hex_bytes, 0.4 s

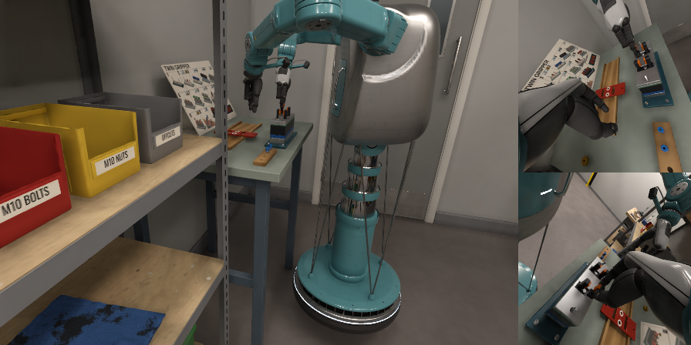R 96 223 1272, -2 100 -1, -25 -2 -97, 1, tips 16 35 124, 16 57 125, 6 45 62. L -15 205 1088, 1 100 -2, 30 -2 -95, 15, tips 15 -26 125, 15 -68 126, 6 -43 74. Base. Camera 1210, 1 37 93, 100 -3 0

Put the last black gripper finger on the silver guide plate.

7FF7FE834800800800FF9800800800800800800800800800800800800800800800D67800800800800800800800800800800800800
